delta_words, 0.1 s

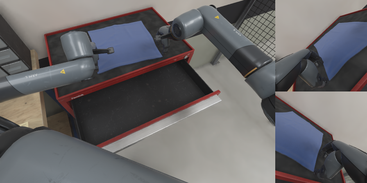R 115 459 539, -2 100 8, -20 -8 98, 47, tips 17 15 123, 26 78 124, 6 79 124, -15 79 121. L -182 459 436, -1 100 5, 26 5 -97, 48, tips 17 -15 124, 26 -79 125, 6 -79 124, -15 -79 121. Camera 1472, 0 84 54, 100 0 0

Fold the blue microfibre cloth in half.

R left 4 down 3 near 1 tipaway 0 open 1t500499500i500500500m500500500r500500500 L right 4 down 3 away 2t500501500i500500500m500501500r500500500
